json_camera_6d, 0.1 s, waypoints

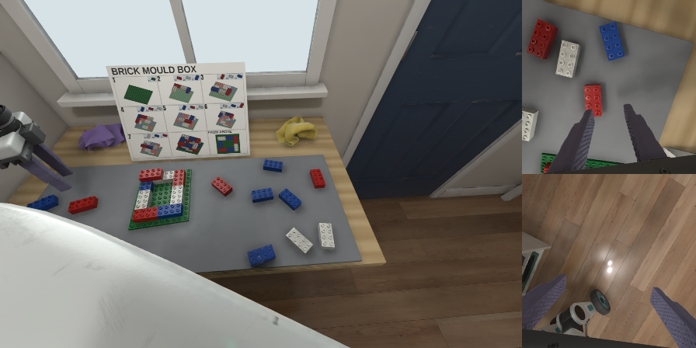R 539 318 270, 0 63 78, 39 72 -58, 128. L -529 13 538, 1 63 78, -45 -69 56, 45. Base. Head 22 51. Camera 531, 0 -63 -78
{"right": {"position": [0.539, 0.318, 0.270], "rotation": [0.920, -0.305, 0.245, 0.391, 0.716, -0.578], "gripper": 0.128}, "left": {"position": [-0.529, 0.013, 0.538], "rotation": [-0.893, 0.353, -0.278, -0.449, -0.695, 0.561], "gripper": 0.045}, "base": [0.000, 0.000, 0.000], "head": [0.385, 0.891]}

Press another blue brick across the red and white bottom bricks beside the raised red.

{"right": {"position": [0.539, 0.318, 0.270], "rotation": [0.924, -0.299, 0.240, 0.383, 0.717, -0.582], "gripper": 0.128}, "left": {"position": [-0.603, 0.031, 0.526], "rotation": [-0.842, 0.419, -0.340, -0.540, -0.657, 0.527], "gripper": 0.045}, "base": [0.000, 0.000, 0.000], "head": [0.367, 0.886]}
